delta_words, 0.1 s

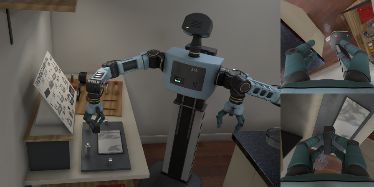R -169 800 1159, 1 100 1, 84 -1 55, 11, tips 19 -13 130, 19 14 130, -19 14 130, -19 -13 130. L 479 679 1046, 0 100 0, -89 0 46, 60, tips 19 38 131, 19 -38 131, -19 -37 131, -19 38 131. Base. Camera 978, 4 46 89, 100 -9 0

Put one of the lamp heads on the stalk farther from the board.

R left 4 down 5 near 42 ccw 1 tipleft 1 close 11t500521489i500466478m500466478r500533478 L right 0 open 1t500500500i500501500m500500500r500500500 B500500500
